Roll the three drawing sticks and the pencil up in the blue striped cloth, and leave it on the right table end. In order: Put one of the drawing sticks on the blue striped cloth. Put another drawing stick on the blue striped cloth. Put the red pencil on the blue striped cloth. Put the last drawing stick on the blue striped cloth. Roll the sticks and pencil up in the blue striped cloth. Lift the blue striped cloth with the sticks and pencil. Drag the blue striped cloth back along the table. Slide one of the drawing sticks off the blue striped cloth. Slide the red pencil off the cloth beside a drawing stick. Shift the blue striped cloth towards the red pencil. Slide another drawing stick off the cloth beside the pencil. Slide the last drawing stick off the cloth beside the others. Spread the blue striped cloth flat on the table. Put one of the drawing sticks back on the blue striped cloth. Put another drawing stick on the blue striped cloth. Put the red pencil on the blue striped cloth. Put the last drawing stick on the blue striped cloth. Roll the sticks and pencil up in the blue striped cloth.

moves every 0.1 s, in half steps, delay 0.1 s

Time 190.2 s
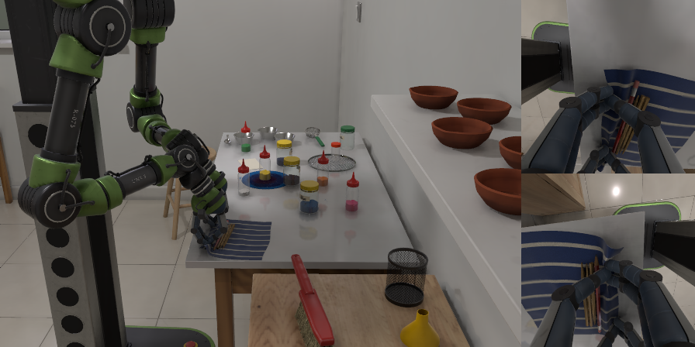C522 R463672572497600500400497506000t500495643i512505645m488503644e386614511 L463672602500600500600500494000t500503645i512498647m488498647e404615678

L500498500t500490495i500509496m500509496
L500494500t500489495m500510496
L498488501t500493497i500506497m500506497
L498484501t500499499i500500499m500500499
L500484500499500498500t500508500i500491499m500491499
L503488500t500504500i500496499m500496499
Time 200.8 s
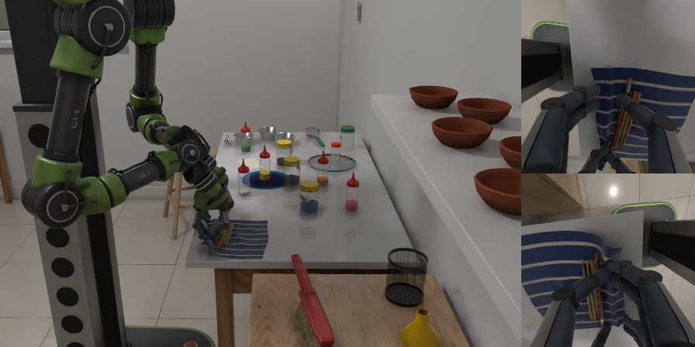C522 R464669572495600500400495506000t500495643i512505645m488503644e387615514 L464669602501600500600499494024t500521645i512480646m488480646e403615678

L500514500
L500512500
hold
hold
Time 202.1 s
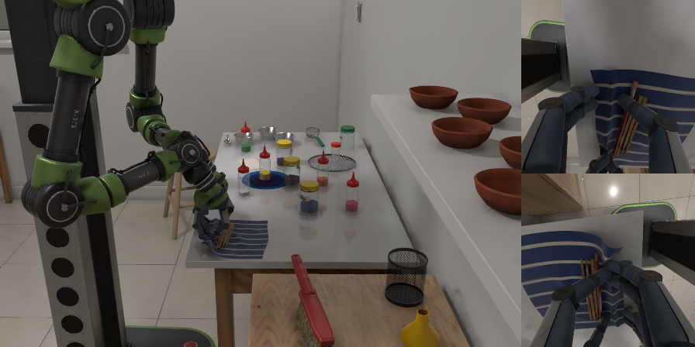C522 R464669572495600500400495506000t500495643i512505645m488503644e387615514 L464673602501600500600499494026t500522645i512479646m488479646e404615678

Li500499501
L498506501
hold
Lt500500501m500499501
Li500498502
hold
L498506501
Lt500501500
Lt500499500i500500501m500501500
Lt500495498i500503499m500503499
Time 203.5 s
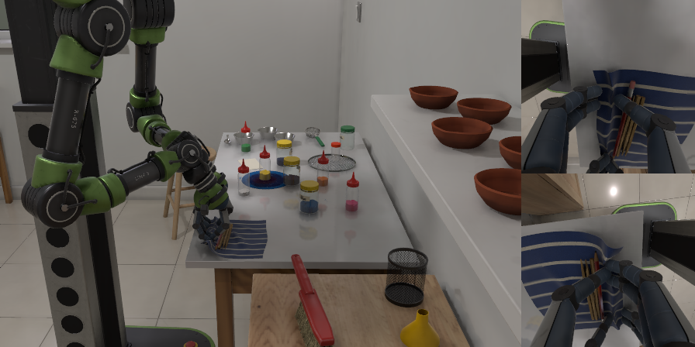C522 R464669572495600500400495506000t500495643i512505645m488503644e387615514 L463673602501600500600499494014t500515643i512484645m488484645e404615678

L500504500i500505499m500505499
L500504500t500497499i500503500
L500506500t500500501i500501501m500501501
Lt500502502i500498502m500499502
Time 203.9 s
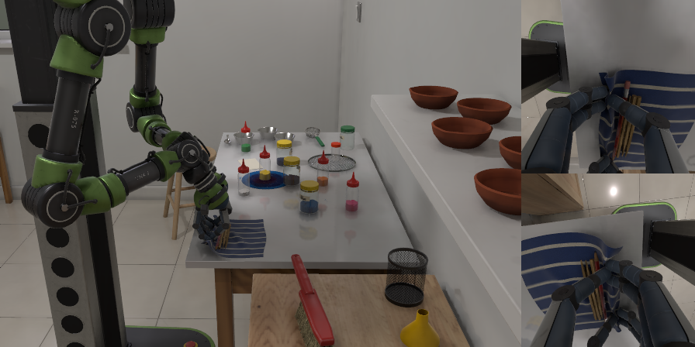C522 R464669572495600500400495506000t500495643i512505645m488503644e387615514 L464674602501600500600499494000t500507641i512491643m488490643e404615678

Lt500504503m500497502
Li500496502
Lt500504502m500497502
Lt500505502i500496502m500497502
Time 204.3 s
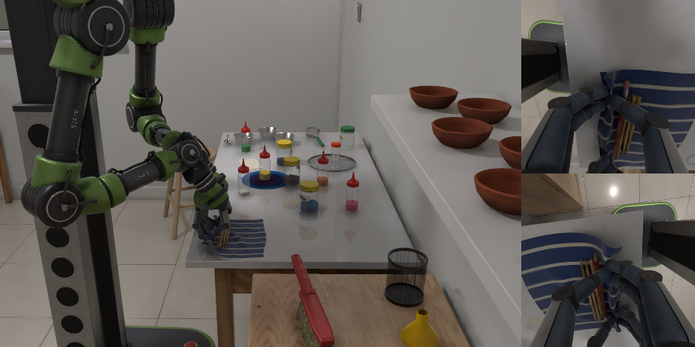C522 R464669572495600500400495506000t500495643i512505645m488503644e387615514 L464674602502600500600498494000t500508642i512491644m488491644e403615678

Lt500506503i500494503m500495502
L498508501500500503500t500502501i500497502m500498501
Lt500498500i500500501m500501500
L498506501t500494498i500504500m500505499
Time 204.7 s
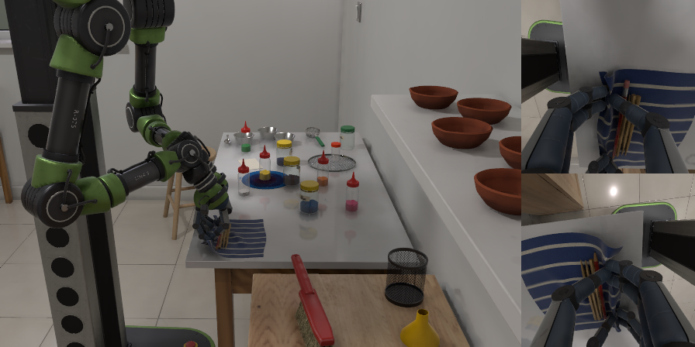C522 R464669572495600500400495506000t500495643i512505645m488503644e387615514 L464673602501600500600498494003t500510643i512490644m488490645e403615678

Lt500493497i500504499m500506498
Lt500494498i500504499
Lt500495498i500503499m500504499
L498506501
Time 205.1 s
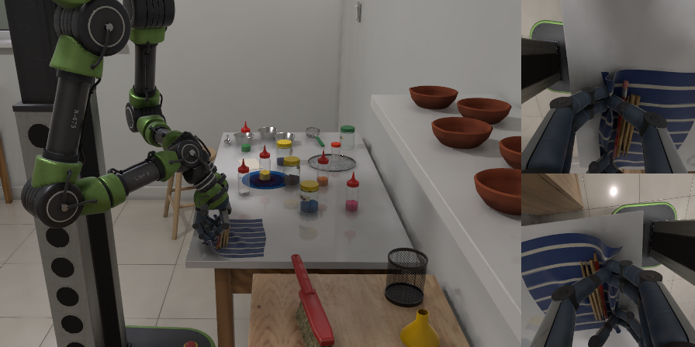C522 R464669572495600500400495506000t500495643i512505645m488503644e387615514 L464674602501600500600499494000t500506642i512493643m488493644e403615678

hold
Lt500495498
hold
hold
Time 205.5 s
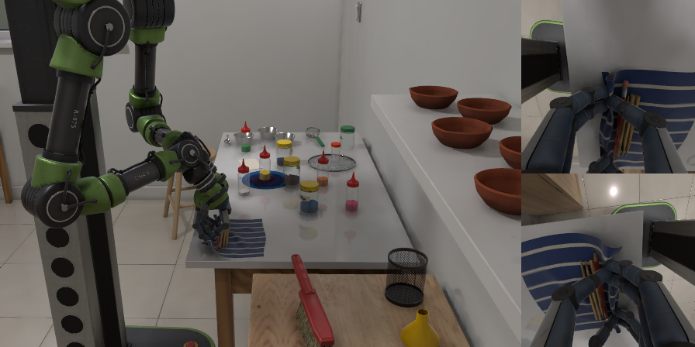C522 R464669572495600500400495506000t500495643i512505645m488503644e387615514 L464674602501600499600499494000t500505642i512493643m488493644e403615678

hold
R500498500 L500504500
R503498500 L501502502501500502500
R503496500500500503500 L501498502
R506496501 L503494500501500504500m500504499
R504496499500500503500 L503490500i500504499
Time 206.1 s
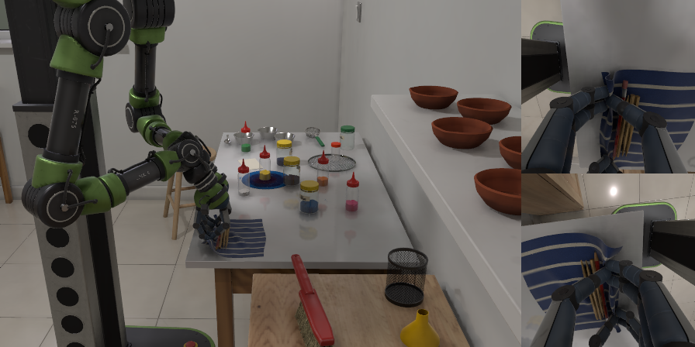C522 R464669572494600500400494506000t500495643i512505645m488503644e387615514 L464674602500600500600500494000t500505642i512493644m488493644e403615678

R504498499500500503500 L503488500501498504500
R503498500501500504500 L503488500501498504500
R503498500499500506500 L504488499499500506500t500494498m500504498
R504496499 L504490499499500506500
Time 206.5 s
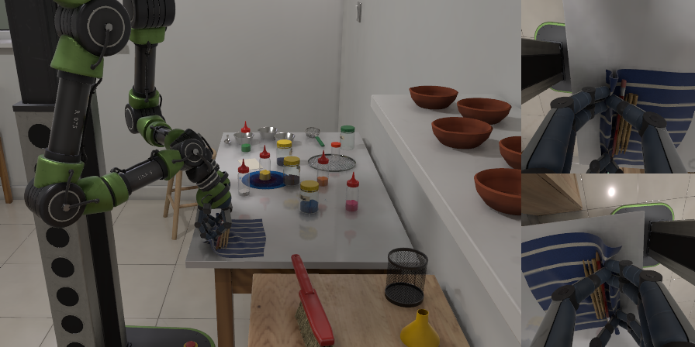C522 R465668572492600500400492506000t500495643i512505645m488503644e388615516 L464672602497600500600503495000t500505642i512494644m488494644e403615676

R504496499501500504500 L504490499499500506500i500504499
R504496499501500504500 L506492501501500504500m500505498
R503498500501500504500 L507494499501500504500t500494497i500505498
R504498499499500506500 L506494501502500506500
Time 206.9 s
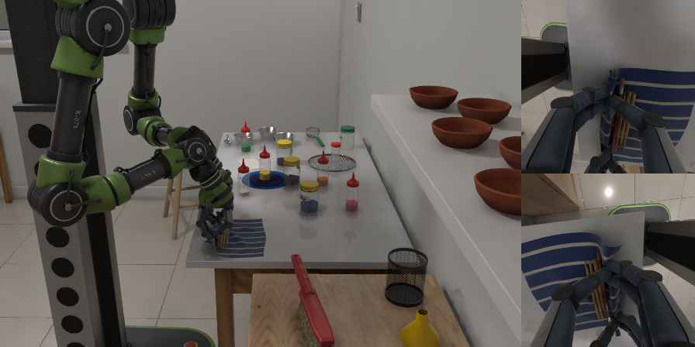C522 R466668572489599501401489506000t500495643i512505645m488503644e388616518 L465670602494600500600506495000t500505643i512493644m488493644e403616674

R504498499 L506496501501500507500
R506496501500500503500 L504494502501500507500
R504498502501500504500 L504494499499500506500
R503498500 L504494499499500506500
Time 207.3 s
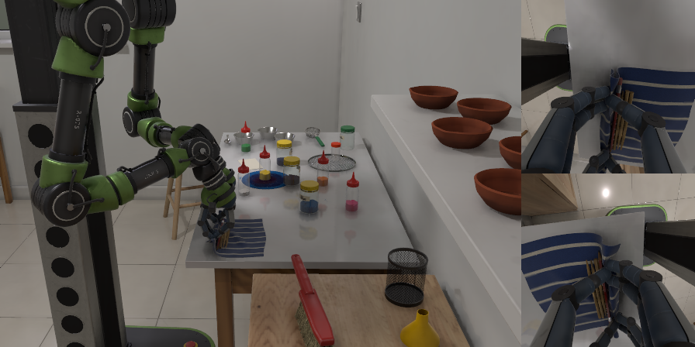C522 R466668572487599500401487506000t500495643i512505645m488503644e389617519 L466669602490600501599510495000t500505642i512493644m488493644e403617672

R504498499499500506500 L506494498499500506500
R504498499 L506496498499500506500
R506498501501500504500 L507496499502500506500
R506496501501500504500 L507496499502500506500
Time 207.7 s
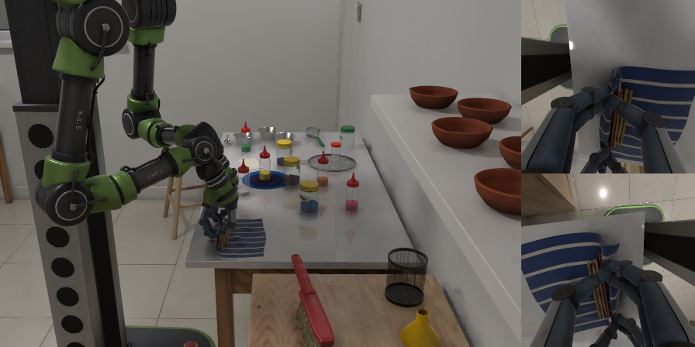C522 R467667572484599500401484506000t500495643i512505645m488503644e390617521 L467668602487599500599513495000t500505642i512493644m488493644e403617669

R506496501501500504500 L507496499499500506500
R504498499499500506500 L507498499499500506500
R503498500 L507498499499500506500
R504498499499500506500 L507496499502500506500
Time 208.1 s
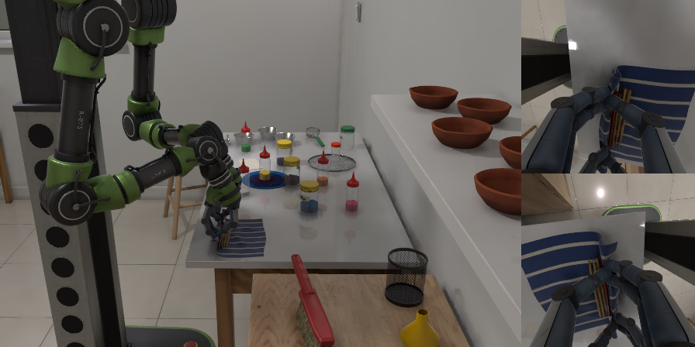C522 R468667572481598501402481506000t500495643i512505645m488503644e392618523 L469668602483599501598517495000t500505642i512493644m488493644e404618667

R506496501 L507496499501500504500
R506496501501500504500 L507496499499500506500
R506496501501500504500 L506496501499500506500
R506498501 L507496499501500507500
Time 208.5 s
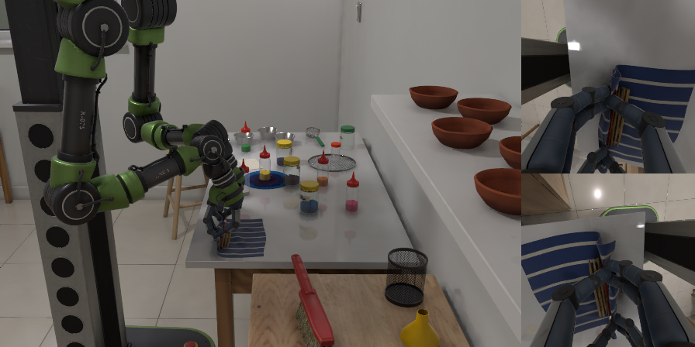C522 R469666572478598501403478506000t500495643i512505645m488503644e393618525 L470667602480598501598520495000t500505642i512493644m488493644e405619664

R506498501500500503500 L507498499
R506498501500500503500 L507498499501500504500
R504498499500500503500 L506498501501500504500
R503500500500500503500
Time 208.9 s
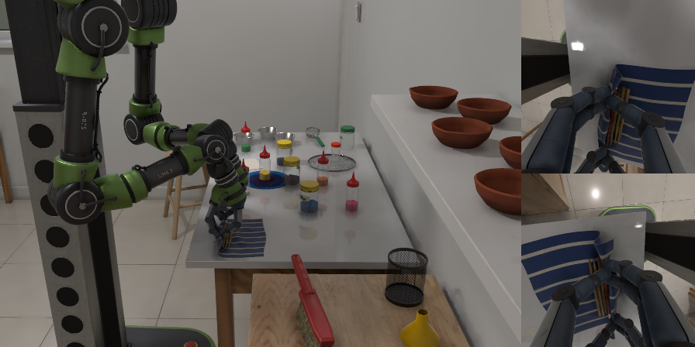C522 R470666572476597501403476505000t500495643i512505645m488503644e395619526 L471667601476597501597524495000t500505642i512493644m488493644e406619662

R501500502500500503500 L503498500500500503500
hold
hold
L499498498
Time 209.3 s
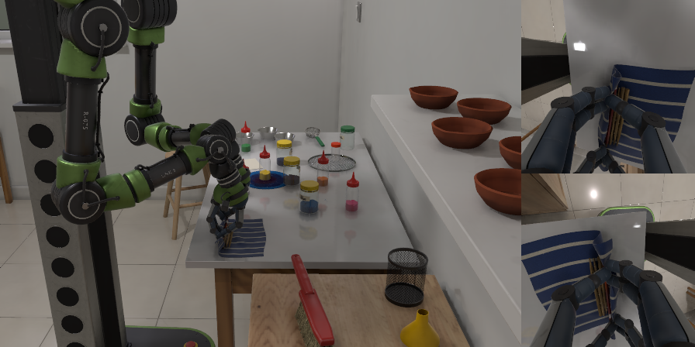C522 R471666572475597501403474506000t500495643i512505645m488503644e396619527 L472667602474597501597526495000t500505642i512493644m488493644e407620660

hold
hold
hold
R500500500 L500500500
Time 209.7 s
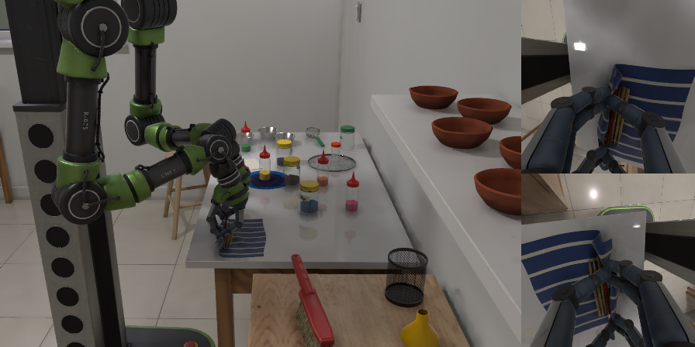C522 R471666572474597501403474506000t500495643i512505645m488503644e396619527 L472667601474597501597526495000t500505642i512493644m488493644e407620660

R502500499500500503500 L501500502500500503500
L503500500
R504500499501500504500 L504500499501500504500
R504500499501500507500 L506500501501500507500
R507500499501500507500 L507500499501500507500
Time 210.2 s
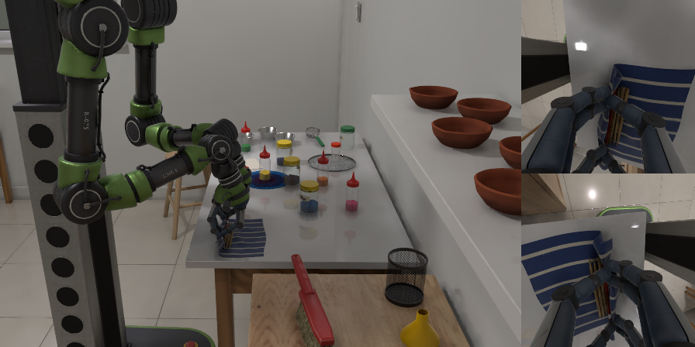C522 R471666572473596501404473505000t500495643i512505645m488503644e397620528 L473667601473596501596527495000t500505642i512493644m488493644e408620659

R509502498500500510500 L508500501499500508500
R509502498500500510500 L510500500499500508500
R509502498500500510500 L508500501500500510500
R510502500501500507500 L508500501500500510500
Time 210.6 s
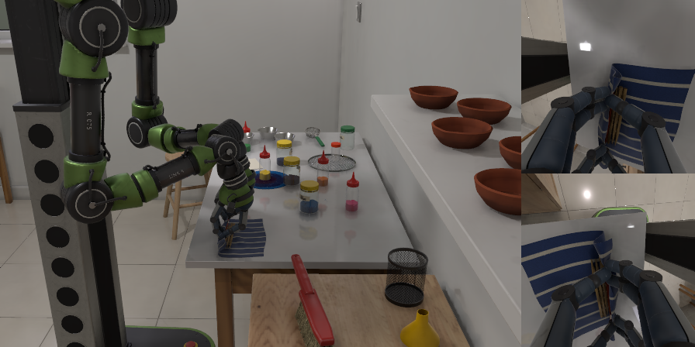C522 R473667572467595502406467505000t500495643i512505645m488503644e400620531 L474667601468595501595532495000t500505642i512493644m488493644e410620657

R509502498502500509500 L510500500502500509500
R509502498500500510500 L510500500502500509500
R509500498500500510500 L507502499500500510500
R507502499500500510500 L507502499500500510500
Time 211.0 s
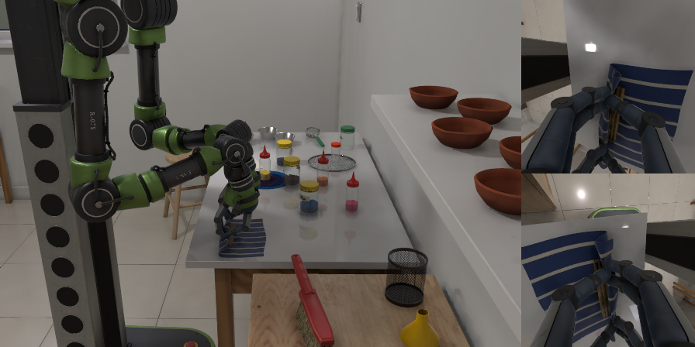C522 R475667571462593502408462505000t500495643i512505645m488503644e403621533 L476667601462593502593538495000t500505642i512493644m488493644e413621654

R507502499500500510500 L508502501500500510500
R507502499500500510500 L508502501500500510500
R507504499499500508500t500508497 L510502500500500510500
R507504499499500508500 L507504499502500509500
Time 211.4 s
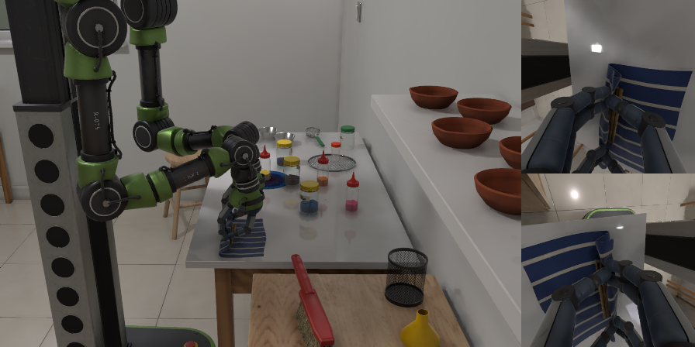C522 R476668571456590502410456505000t500495643i512505645m488503644e407621535 L477668601457590502590543495000t500505642i512493644m488493644e416621651

R506504501500500510500i500493497m500495498 L507504499502500509500
R506504501500500510500t500508496 L506504501499500508500
R506504501500500510500 L506506501499500508500
R507506499500500510500 L507506499500500510500
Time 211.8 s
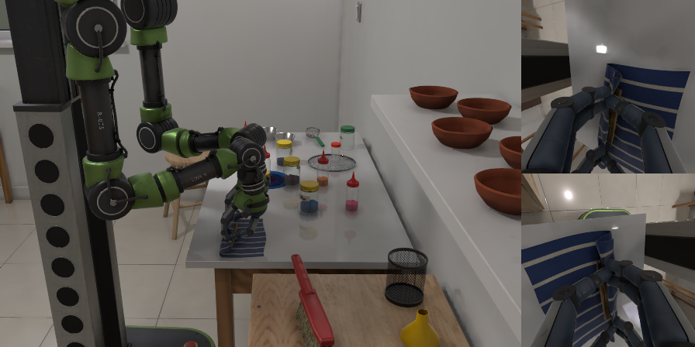C522 R477668571451587502413451505000t500496643i512505646m488503645e411621537 L479668601451587503587549495000t500505642i512493644m488493644e420621648

R508504501502500509500 L507504499500500510500
R508506501502500509500 L507504499500500510500
R506506501500500510500 L504506499500500510500
R506506498500500510500 L506506498502500509500
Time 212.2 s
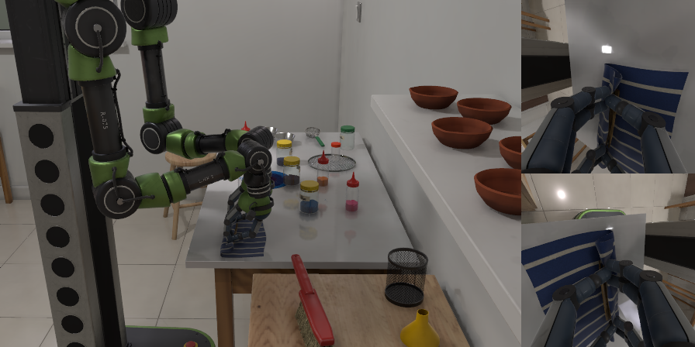C522 R479669571446584503416446505000t500496643i512505646m488503645e414621539 L480669601446584503584554495000t500505642i512493644m488493644e423621646

R504506499499500508500 L504506499502500509500
R503506500501500507500 L506506501501500507500
R501506502501500507500 L504504499501500507500
R502504499 L503504500499500506500
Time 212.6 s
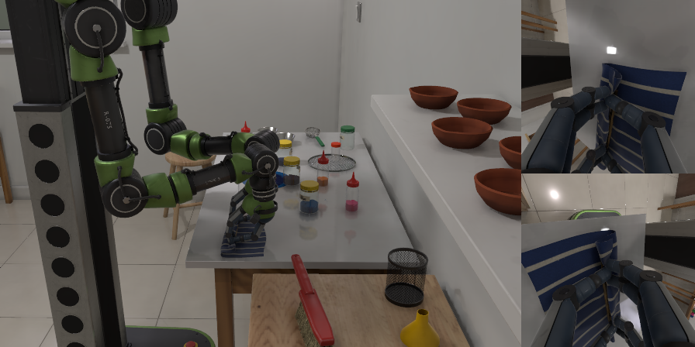C522 R480671571441581503419441505000t500496643i512505646m488503645e418621540 L481671601442581503581559496000t500505642i512493644m488493644e426621645

R502502499499500506500
L500502500500500503500
hold
L500500500
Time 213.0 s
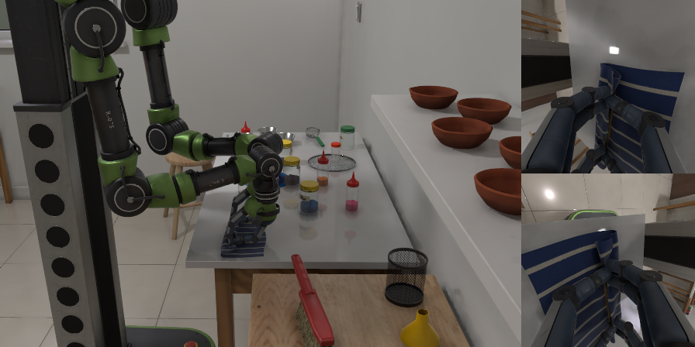C522 R480671571438579503421438505000t500496643i512505646m488503645e420621540 L482671601439579503579561496000t500505642i512493644m488493644e427621644

hold
hold
hold
hold
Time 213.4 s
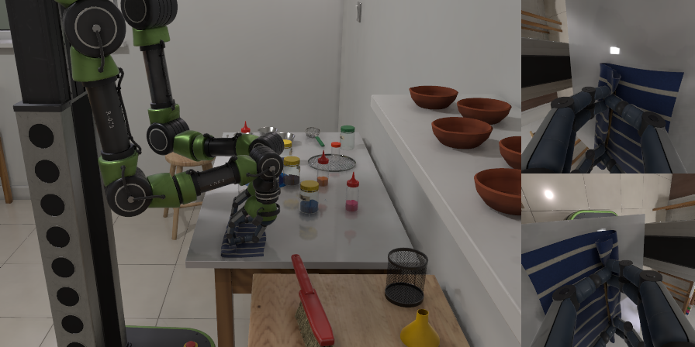C522 R480671571438579503421438505000t500496643i512505646m488503645e420621541 L482671601439579503579561496000t500505642i512493644m488493644e428621644

hold
hold
hold
hold
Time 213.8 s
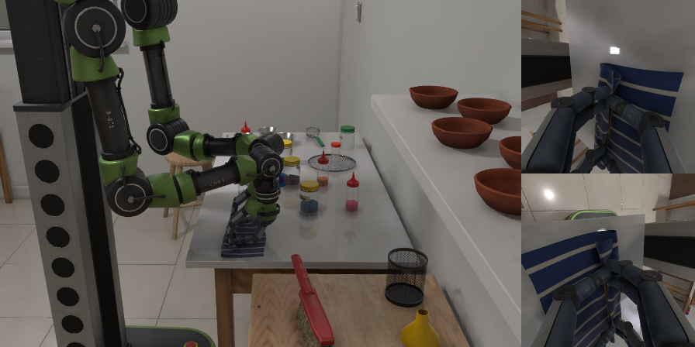C522 R480671571438579503421438505000t500496643i512505646m488503645e420621541 L482671601439579503579561496000t500505642i512493644m488493644e428621644

hold
hold
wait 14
L500496500500500503500t500492496i500507497m500507497
L499494498t500489494i500509496m500510496
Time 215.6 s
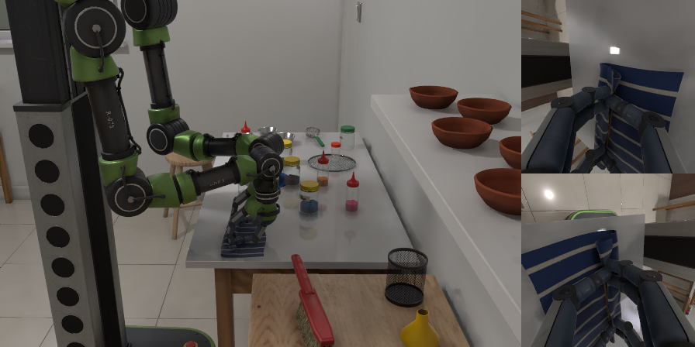C522 R480671571438579503421438505000t500496643i512505646m488503645e420621541 L482671601439579503579561496000t500505642i512493644m488493644e428621644

L500492497500500503500t500493497i500506498m500506498
L500492497500500503500t500503501i500498501m500498501
L500492500t500510503i500493502m500492502
L500492500500500497500t500512503i500492502m500491502
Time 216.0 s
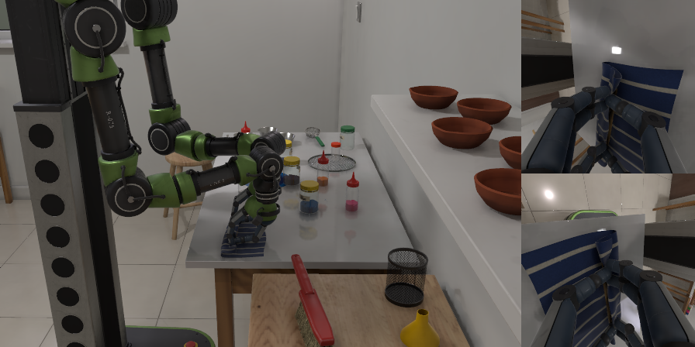C522 R480671571438579503421438505000t500496643i512505646m488503645e420621541 L482670600437578503578563496000t500506643i512493645m488493645e429621643

L498494501499500493500t500512503i500490502m500490502
L496494501500500490500t500506501i500495501m500495501
L496494501500500490500t500505500i500494500m500495500
L496494498500502490500
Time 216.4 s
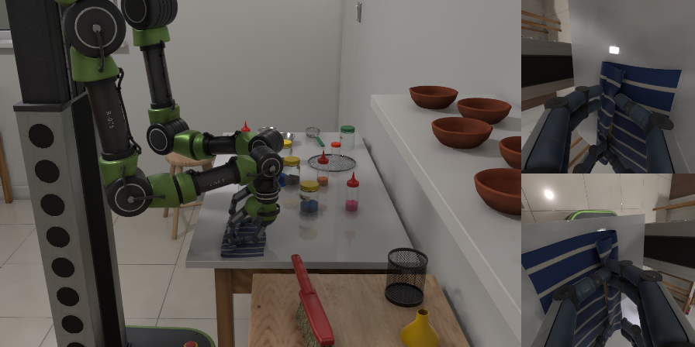C522 R480671571438579503421438505000t500496643i512505646m488503645e420621541 L482669601440580503580560496017t500518646i512484647m488484647e428621644

L497494500500502490500t500505500i500494500m500495500
L497494500500500490500i500496500
L498494501498500491500t500504500i500496500m500496500
L498494501499500493500
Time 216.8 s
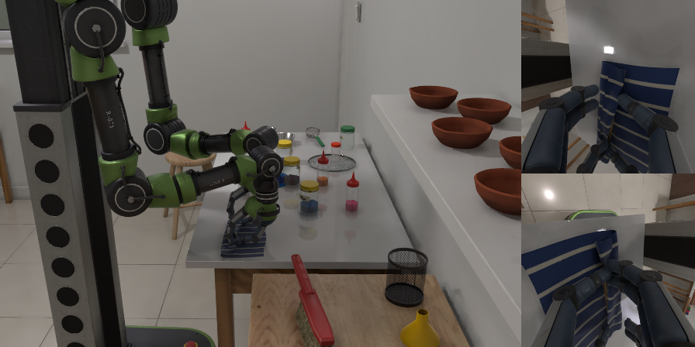C522 R480671571438579503421438505000t500496643i512505646m488503645e420621541 L482668601445584503583555495027t500523646i512478647m488479647e425621645

hold
L497498500
hold
hold
hold
